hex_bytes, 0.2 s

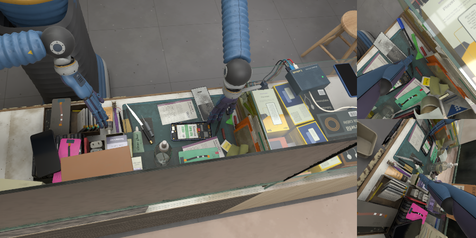R -286 800 426, -47 84 -28, 86 37 -35, 32, tips 62 120 84, 27 162 110, 4 172 117, -18 163 112. L 282 857 386, 19 57 -80, 25 -81 -53, 31, tips 62 -121 83, 27 -161 111, 4 -172 117, -18 -163 112. Camera 962, 9 89 44, 100 -10 0

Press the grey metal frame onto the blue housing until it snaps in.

800800800800800800B798008008008008008008008008008008008007FC7CB7CF800800800BBB800800800800800800800800800800800800
